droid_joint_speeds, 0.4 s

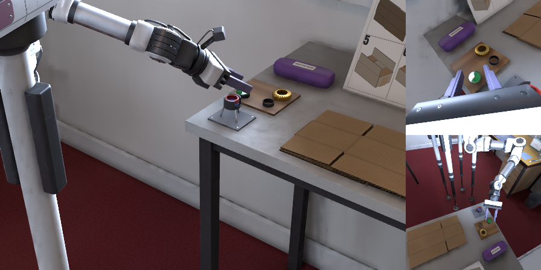R joints -43 100 107 120 143 29 -67, 769 -240 43, 56 -61 -56, -73 -68 0, 46. Torso joints 555. Base. Camera -542 -717 785, 77 34 -54, 40 -92 -1

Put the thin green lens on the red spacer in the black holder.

[0.00, -0.06, 0.05, -0.02, 0.10, -0.01, -0.03, 0.58, 0.006, 0.000, 0.000, 0.000]
